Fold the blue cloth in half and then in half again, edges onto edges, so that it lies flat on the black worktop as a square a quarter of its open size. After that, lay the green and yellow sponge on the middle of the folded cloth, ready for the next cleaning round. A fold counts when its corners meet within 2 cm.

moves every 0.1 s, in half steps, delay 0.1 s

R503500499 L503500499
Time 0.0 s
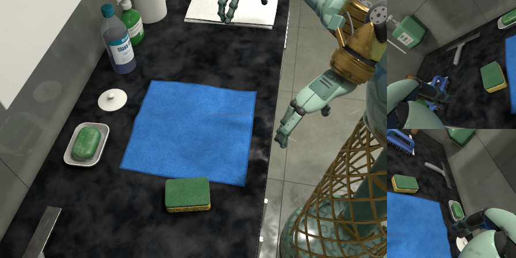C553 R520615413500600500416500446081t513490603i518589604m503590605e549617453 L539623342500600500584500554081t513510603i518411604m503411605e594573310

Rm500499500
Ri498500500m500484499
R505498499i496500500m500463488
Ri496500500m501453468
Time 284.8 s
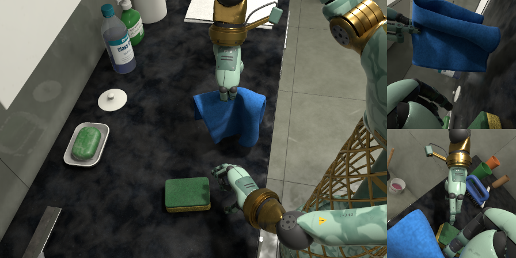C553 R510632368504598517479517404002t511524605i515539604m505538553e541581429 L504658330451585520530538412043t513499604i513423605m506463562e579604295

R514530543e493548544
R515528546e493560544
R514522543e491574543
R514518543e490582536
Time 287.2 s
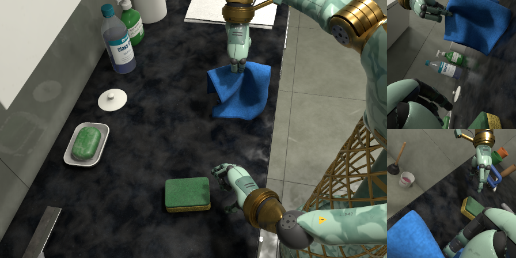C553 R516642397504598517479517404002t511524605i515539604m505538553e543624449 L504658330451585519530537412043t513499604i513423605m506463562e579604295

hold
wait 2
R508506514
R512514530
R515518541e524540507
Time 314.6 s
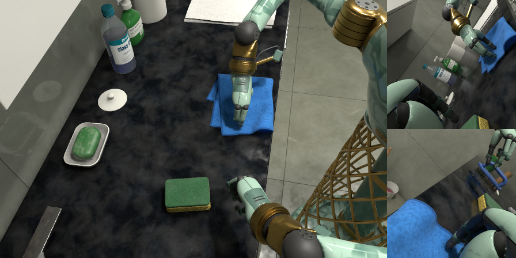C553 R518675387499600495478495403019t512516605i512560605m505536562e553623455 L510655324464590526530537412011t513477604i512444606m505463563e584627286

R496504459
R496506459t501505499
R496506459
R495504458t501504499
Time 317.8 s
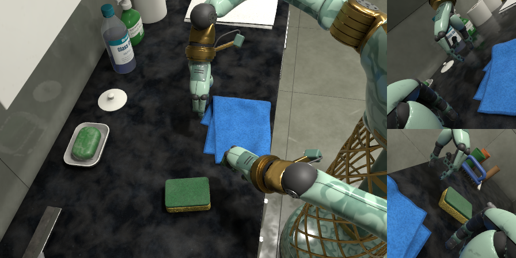C553 R495659384500600500478500402017t513519605i512560605m505536562e537617445 L512661344490597521580521443017t512481604i513440606m505463563e579613291

L500520532518466481500
L497522528521466484500
L495524527521464484500
L495522527521466484500e482502538
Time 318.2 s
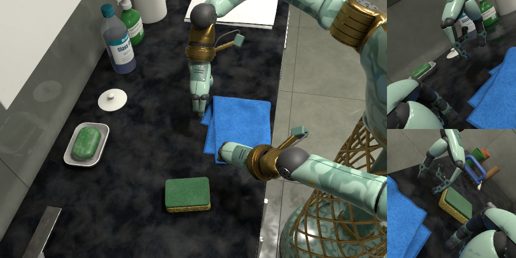C553 R495659384500600500478500402017t513519605i512560605m505536562e537617445 L511666352497595532594514467017t512481604i513440606m505463563e576609299

L498520527518470485500e485508533
L500518523516472489500
L503512515512480491500
L504508509509486493500
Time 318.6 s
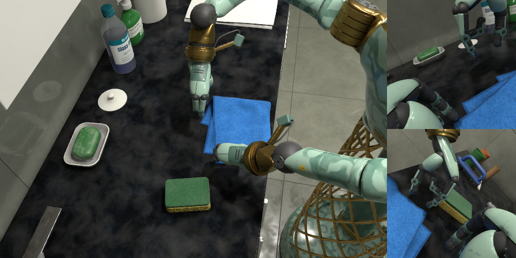C553 R495659384500600500478500402017t513519605i512560605m505536562e537617445 L509670358498590544599506491017t512481604i513440606m505463563e573608306

hold
L508502502
hold
hold
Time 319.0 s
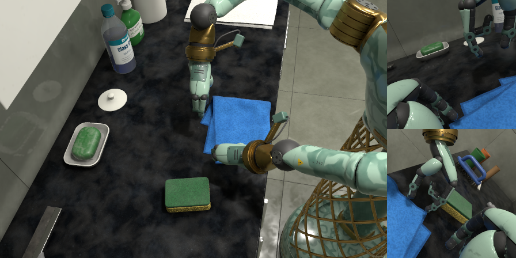C553 R495659384500600500478500402017t513519605i512560605m505536562e537617445 L508671359498588547600503497017t512481604i513440606m505463563e572608308

hold
hold
hold
L511502502
hold
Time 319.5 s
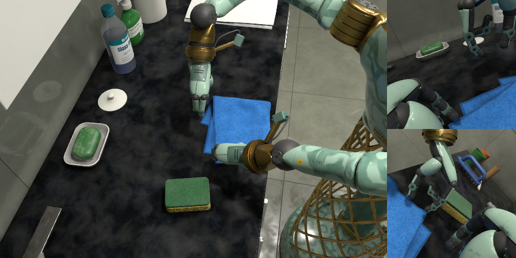C553 R495659384500600500478500402017t513519605i512560605m505536562e537617445 L508671359498588547600503497017t512481604i513440606m505463563e572608308

hold
L509500501
hold
L508506498
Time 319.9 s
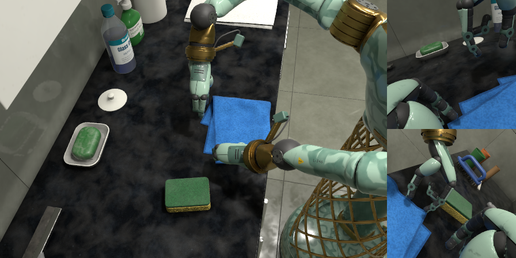C553 R495659384500600500478500402017t513519605i512560605m505536562e537617445 L509671360498588547600503497017t512481604i513440606m505463563e572608308

L508518498
L506526497
L506528497501500503500
L508522498
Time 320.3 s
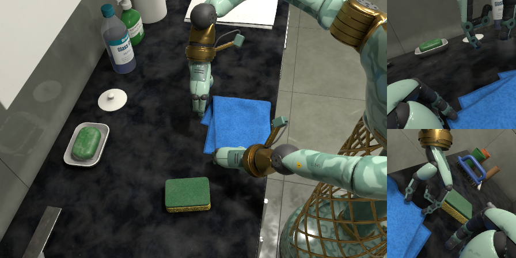C553 R495659384500600500478500402017t513519605i512560605m505536562e537617445 L508675359498588547600504497017t513481604i513440606m505463563e572610308

L508512498
hold
Lt497502501
Lt496503501
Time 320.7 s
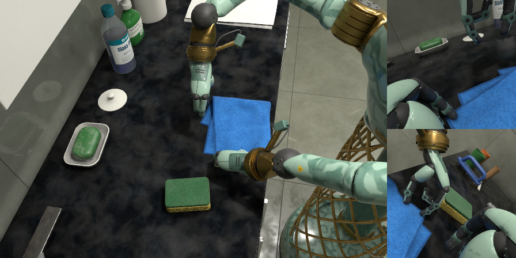C553 R496658384500600500478500402017t513519605i512560605m505536562e537617445 L509676359497588548600505497015t515479604i513440606m505463563e571613307

Li500501499
Lt495504500
Lt495504501
Lt494505501
hold
Lt493506501
hold
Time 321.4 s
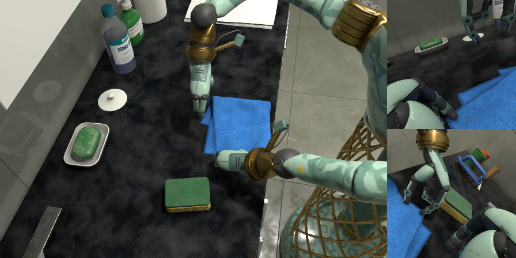C553 R495659384500600500478500402017t513519605i512560605m505536562e537617445 L509676359498588548600504497014t515479604i513441605m505463563e571612308

Lt492507500
hold
Lt497498500i500503500
L503508499
L503506499t498498501
Lt498497500i500503500
Lt498496500
